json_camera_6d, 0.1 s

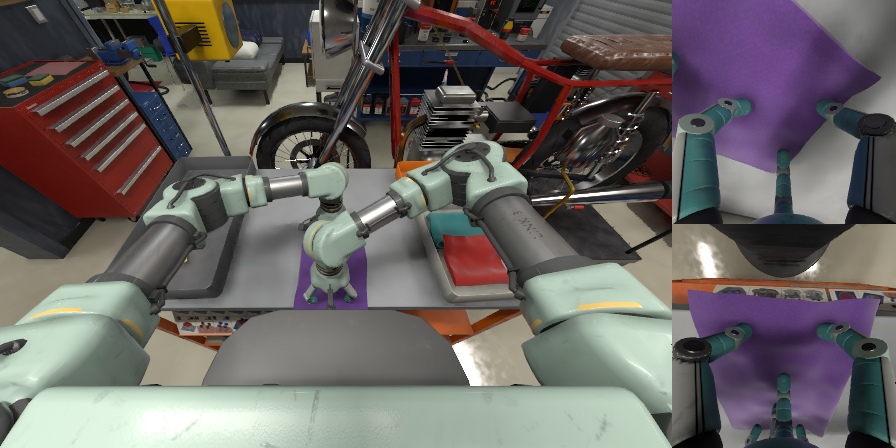R -15 180 610, -1 61 79, -89 -37 28, 82, tips 0 -49 146, 42 25 147, -42 24 146. L -11 41 717, 1 61 79, -89 -36 29, 82, tips 0 49 146, 43 -24 147, -41 -25 146. Base. Head 0 52. Camera 1488, 0 -61 -79
{"right": {"position": [-0.015, 0.180, 0.610], "rotation": [-0.465, 0.700, -0.542, -0.885, -0.372, 0.279], "gripper": 0.082, "thumb": [0.000, -0.049, 0.146], "index": [0.042, 0.025, 0.147], "middle": [-0.042, 0.024, 0.146]}, "left": {"position": [-0.011, 0.041, 0.717], "rotation": [-0.462, 0.704, -0.539, -0.887, -0.363, 0.286], "gripper": 0.082, "thumb": [0.000, 0.049, 0.146], "index": [0.043, -0.024, 0.147], "middle": [-0.041, -0.025, 0.146]}, "base": [0.000, 0.000, 0.000], "head": [0.000, 0.907]}

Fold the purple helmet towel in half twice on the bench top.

{"right": {"position": [-0.014, 0.187, 0.606], "rotation": [-0.465, 0.700, -0.542, -0.885, -0.371, 0.282], "gripper": 0.082, "thumb": [0.000, -0.049, 0.146], "index": [0.043, 0.025, 0.147], "middle": [-0.042, 0.024, 0.146]}, "left": {"position": [-0.013, 0.052, 0.714], "rotation": [-0.467, 0.698, -0.542, -0.884, -0.370, 0.285], "gripper": 0.083, "thumb": [0.000, 0.048, 0.146], "index": [0.044, -0.025, 0.147], "middle": [-0.041, -0.024, 0.147]}, "base": [0.000, 0.000, 0.000], "head": [-0.001, 0.907]}
